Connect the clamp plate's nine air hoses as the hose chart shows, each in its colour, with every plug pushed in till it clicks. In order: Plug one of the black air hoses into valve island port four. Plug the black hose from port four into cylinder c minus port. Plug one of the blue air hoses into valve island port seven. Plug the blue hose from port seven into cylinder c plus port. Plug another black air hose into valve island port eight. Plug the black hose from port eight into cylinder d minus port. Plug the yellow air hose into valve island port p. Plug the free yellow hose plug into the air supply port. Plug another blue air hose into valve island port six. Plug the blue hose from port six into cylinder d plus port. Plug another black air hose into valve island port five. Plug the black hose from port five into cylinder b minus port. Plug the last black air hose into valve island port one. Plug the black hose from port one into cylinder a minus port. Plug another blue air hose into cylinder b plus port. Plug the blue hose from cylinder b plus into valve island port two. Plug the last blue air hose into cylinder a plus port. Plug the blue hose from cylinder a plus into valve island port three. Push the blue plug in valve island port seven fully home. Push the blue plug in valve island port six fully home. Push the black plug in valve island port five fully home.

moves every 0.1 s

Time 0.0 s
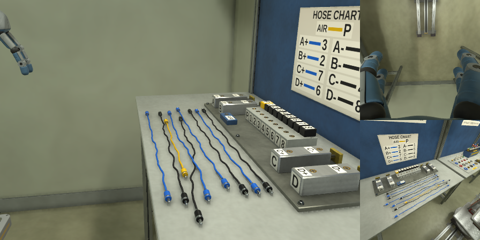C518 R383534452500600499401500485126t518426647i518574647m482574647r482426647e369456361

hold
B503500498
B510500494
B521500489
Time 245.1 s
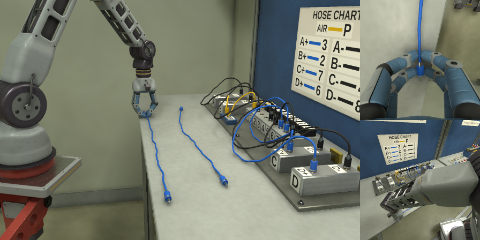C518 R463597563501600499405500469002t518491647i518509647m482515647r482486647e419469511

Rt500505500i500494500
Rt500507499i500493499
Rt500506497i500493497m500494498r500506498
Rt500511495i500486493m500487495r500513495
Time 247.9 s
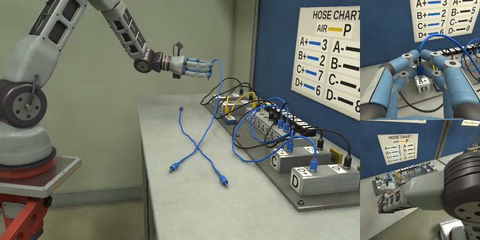C518 R529553564599509493493502400000t518492648i518508648m482512647r482488647e424475520

R558522496494493489500
R546532497497497495500
R531538497
R517536498499499499500
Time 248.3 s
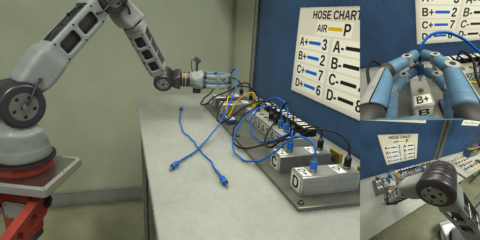C518 R546565564600502498498499400000t518492648i518508648m482512647r482488647e440488524

R509529499
R504519499
hold
R500502499
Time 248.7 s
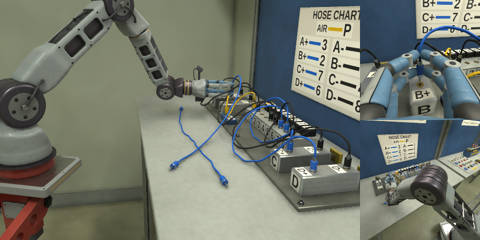C518 R547571563600502498498498400000t518492648i518508648m482512647r482488647e445494527

hold
hold
hold
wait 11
R499503501
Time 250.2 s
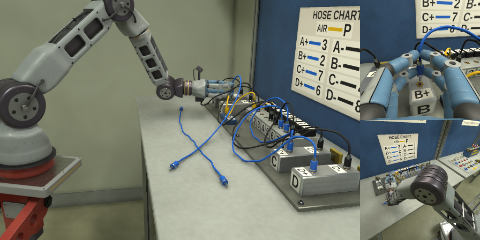C518 R547572563600502498498498400000t518492648i518508648m482512647r482488647e445494527

R498505501
R499506501
R500505500
R501504500
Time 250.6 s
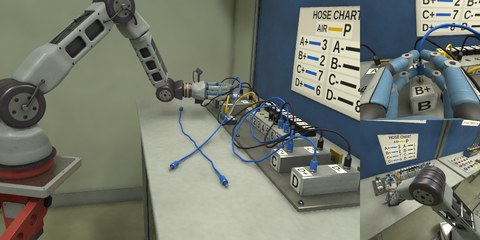C518 R547574564600502498498498400000t518492648i518508648m482512647r482488647e445496528

R501503500
R501503500
R500504500
hold
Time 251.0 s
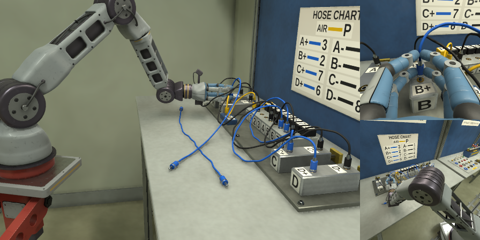C518 R547575564600502498498499400000t518492648i518508648m482512647r482488647e446496528

hold
hold
R499502500t500521489i500471483m500474486r500527486
R499503500t500528483i500463474m500465478r500536478
R499505500i500462474r500536477
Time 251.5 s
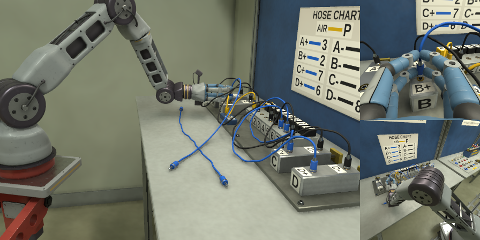C518 R547576564600501498498499400000t518493647i518506647m482512646r482489647e446497528

R499508500m500465478r500536477
R499509500t500524486i500468480m500470483r500531482
R500510500t500519490i500474485m500476488r500526487
R500511500t500515493i500480490m500482492r500520491
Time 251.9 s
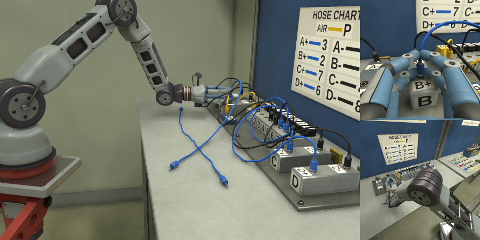C518 R547578564600501498498499400000t518493647i518506647m482512646r482489647e447498529

R500512499t500511495i500486493m500488495r500513494
R500509499t500508496i500489495m500492497r500509496
hold
R501508500
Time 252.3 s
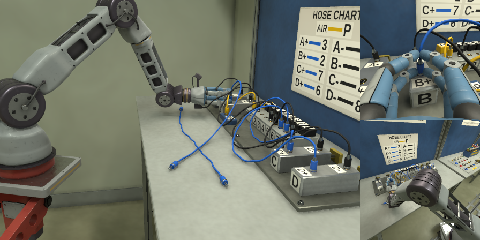C518 R547579564600501498498499400000t519493647i518507647m482512646r482488646e447499530

hold
hold
R501504500t500507497i500491496m500492497r500508497
R501501499t500500499i500499498m500497499r500502499
R501500499t500492499i500508499m500503500r500496500
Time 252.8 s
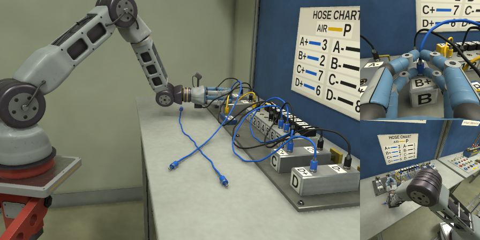C518 R547578564600501498498499400000t519492647i518508647m482513646r482487646e447499529

R498500500t499490499i500511499m500505500r500494500
R485496500t499490499i500511500m500506500r500495500
R469489501t500495500i500507500r500495500
R455477501i500502500m500502500r500498500
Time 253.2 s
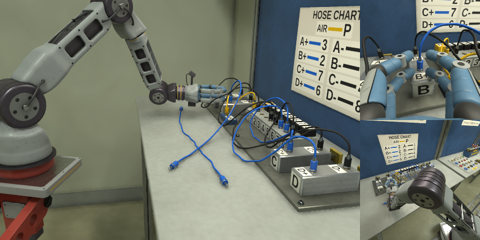C518 R538576564600502498498498400021t518482646i518518646m482518646r482482646e443495530

R449469499501500500500
R451465487508504502500t500501500r500501500
R458468474516508504500m500499500
R470476463523513505500
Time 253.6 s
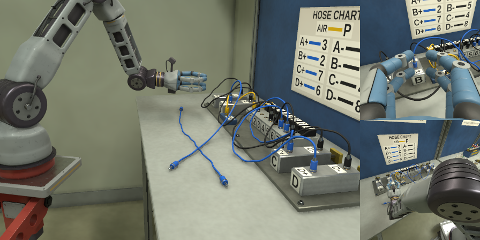C518 R519562556600506492492514401020t519482646i518518646m482518646r482482646e427480524

R480487458528517506500
R487494458530520505500
R490496461530521503500
R493498464530521502500
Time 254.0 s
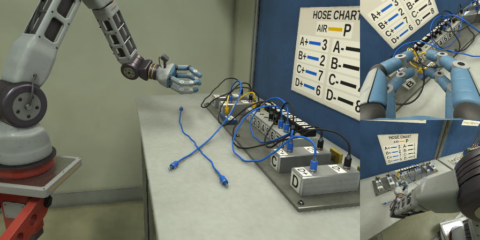C518 R513560539594520471465551421019t519482646i518518646m482517646r482482646e420471516

R493497466530521501500
R494497468529522500500
R494497470529522499500
R494498471528523498500
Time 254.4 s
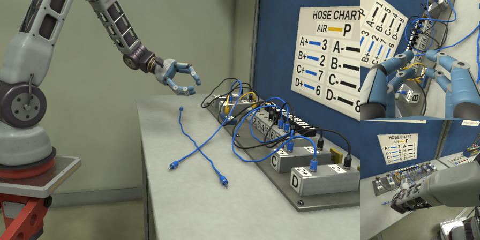C518 R510559525583535455448577463019t519482646i518518646m482517646r482482646e417467508

R494498471528523497500
R495500473527524497500
R495499473526524496500
R495501475525525496500
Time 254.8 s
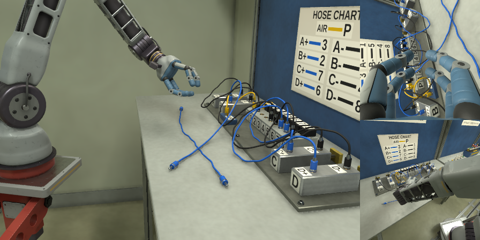C518 R507560513568550446449585514019t519482646i518518646m482517646r482482646e415464501

R495500474525525495500
R496502475524526495500
R496502474523527494500
R496504475523527494500
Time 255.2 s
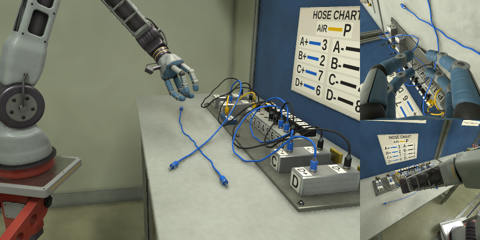C518 R505561502551565443470575559019t519482646i518518646m482517646r482482646e414461494

R495503475522528494500
R496503475521528494500
R496504476520529494500
R496504475519529494500
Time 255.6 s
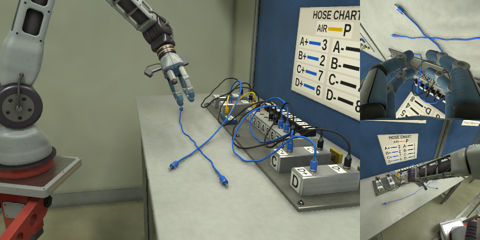C518 R502563492535578447507554584019t519482646i518518646m482517646r482482646e414460488

R496505475518530495500
R496505475518530494500
R495506475517531494500
R495505475516531494500
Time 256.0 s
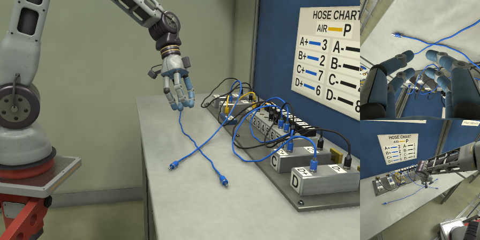C518 R500566482521588456548530582019t519482646i518518646m482517646r482482646e413459482

R496505475516532495500
R495505474515532495500
R495506473514532495500
R495506473513532495500
